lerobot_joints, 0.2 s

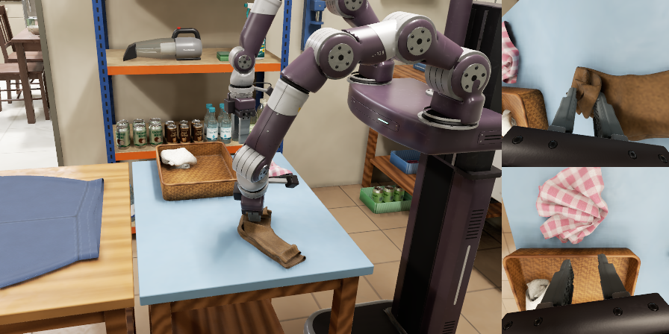R joints 1 39 12 105 0 24 -11, 450 -193 931, 0 0 -100, -18 98 0, 38. L joints 1 62 26 64 43 51 -56, 472 73 833, -21 -54 -82, 29 76 -58, 28. Torso joints 770. Base. Camera 755 1064 1398, -24 -89 -40, -97 25 3
{"right_j1.pos": 0.7, "right_j2.pos": 39.3, "right_j3.pos": 11.9, "right_j4.pos": 104.8, "right_j5.pos": 0.1, "right_j6.pos": 23.9, "right_j7.pos": -11.0, "right_grip.pos": 40, "left_j1.pos": 0.5, "left_j2.pos": 61.7, "left_j3.pos": 26.2, "left_j4.pos": 64.3, "left_j5.pos": 43.3, "left_j6.pos": 51.4, "left_j7.pos": -55.9, "left_grip.pos": 29, "t1.pos": 770.4, "forward.pos": 0.0, "left.pos": 0.0, "turn_left.pos": 0.0}

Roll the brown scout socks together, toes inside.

{"right_j1.pos": 0.6, "right_j2.pos": 39.4, "right_j3.pos": 11.9, "right_j4.pos": 104.7, "right_j5.pos": 0.1, "right_j6.pos": 24.0, "right_j7.pos": -11.0, "right_grip.pos": 40, "left_j1.pos": 2.1, "left_j2.pos": 60.9, "left_j3.pos": 25.4, "left_j4.pos": 64.4, "left_j5.pos": 41.0, "left_j6.pos": 52.7, "left_j7.pos": -54.9, "left_grip.pos": 29, "t1.pos": 770.4, "forward.pos": 0.0, "left.pos": 0.2, "turn_left.pos": 0.0}
